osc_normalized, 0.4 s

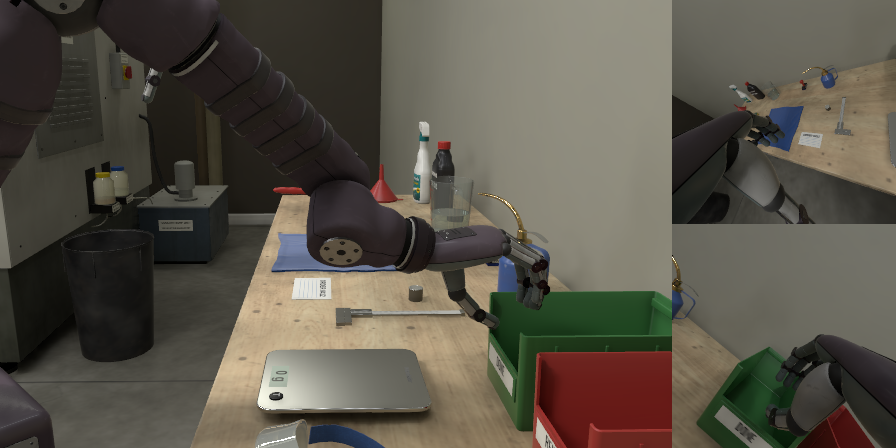R 617 -560 132, 48 -32 -82, 68 -45 57, 34, tips 15 18 139, 21 66 140, 4 67 141, -12 67 136, -27 70 121. L 485 -66 387, 0 0 -100, -100 0 0, 114, tips 15 24 137, 21 -109 141, 4 -109 141, -13 -110 136, -28 -111 118. Camera -44 -901 411, 70 68 -23, 69 -72 0

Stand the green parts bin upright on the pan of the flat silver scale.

[0.006, 0.012, -0.313, -0.008, -0.008, -0.017, 0.41, 0.000, 0.000, 0.000, 0.000, 0.000, 0.000, 0.000, 0.000, 0.000, 0.000, 0.000, 0.000, 0.000, 0.000, 0.000, 0.000, 0.000, 0.000, 0.000, 0.000, 0.000, -1.00, 0.000, 0.000, 0.000, 0.000, 0.000, 0.000, 0.000, 0.000, 0.000, 0.000, 0.000, 0.000, 0.000, 0.000, 0.000]
